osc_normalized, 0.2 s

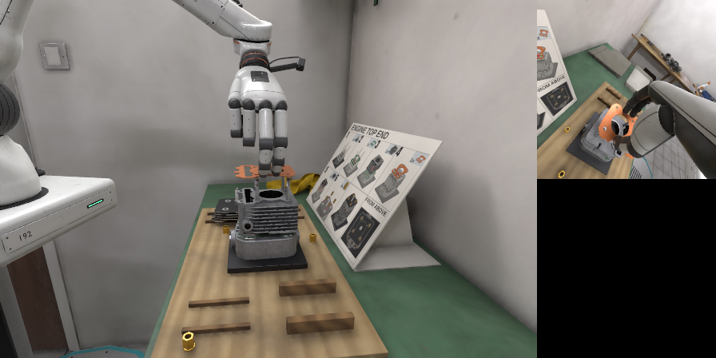R 580 151 1019, -3 -1 -100, 33 -94 0, 61, tips 24 31 177, 30 112 178, 5 115 180, -14 57 94, -30 55 85. Base. Camera 686 -410 1144, -18 94 -28, 98 18 -1

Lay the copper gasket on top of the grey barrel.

[0.001, 0.002, -0.051, 0.000, 0.000, 0.000, 0.32, 0.000, 0.000, 0.000, 0.000, 0.000, 0.000, 0.000, 0.000, 0.000, 0.000, 0.000, 0.000, 0.000, 0.000, 0.000, 0.000, 0.000, 0.000]
